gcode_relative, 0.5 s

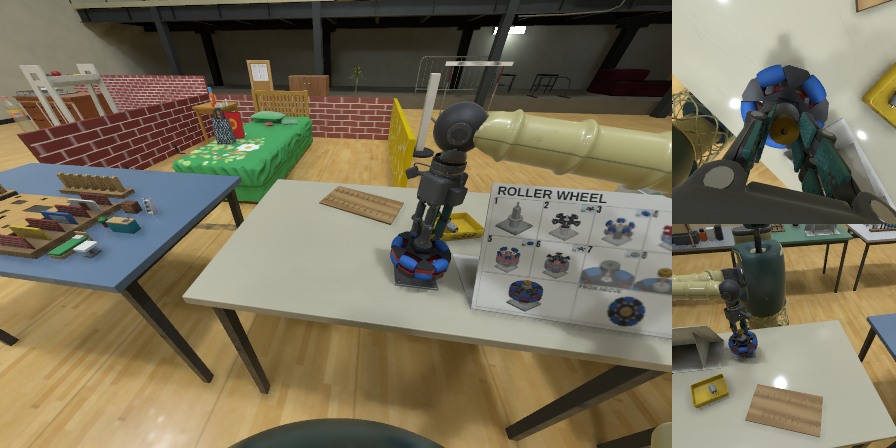R 563 -227 158, 0 0 -100, 45 -89 0, 33. Base. Camera 137 -2 493, 80 -1 -60, -1 -100 0

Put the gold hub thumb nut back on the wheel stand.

G91 G1 X2.3 Y0.9 Z-9.4 A0.0 B0.0 C0.0 S24.1
